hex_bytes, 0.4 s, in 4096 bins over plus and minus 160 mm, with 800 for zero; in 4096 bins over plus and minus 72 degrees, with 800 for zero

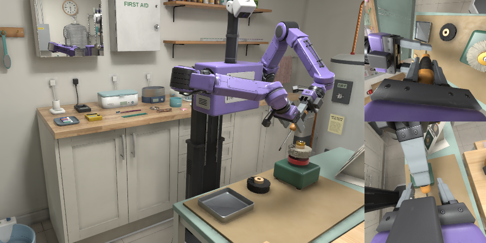R 462 349 1132, 58 71 40, 56 0 -83, 60. L 483 326 1147, -56 73 -39, 60 68 41, 31. Base. Camera 657, 1 29 96, 100 -2 0

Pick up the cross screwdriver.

8008008008008008005C781A81C6CC7368057FBC65800800800
